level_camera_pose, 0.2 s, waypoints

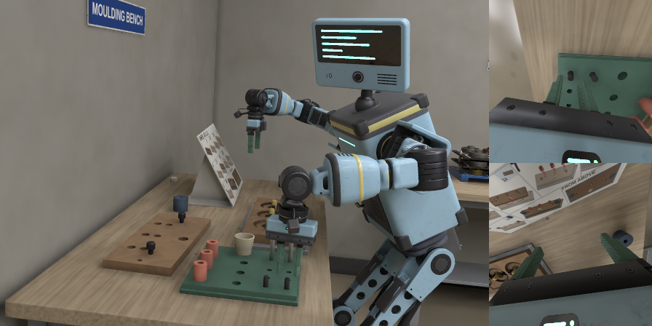R 60 348 2102, 1 100 0, 25 0 97, 110. L 130 470 1129, 0 100 0, -95 0 30, 28. Base. Camera 519, 1 19 98, 100 -6 0
R515587775501600500525500597110 L533617532500600500405500530028 B500500500

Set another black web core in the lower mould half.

L533618532
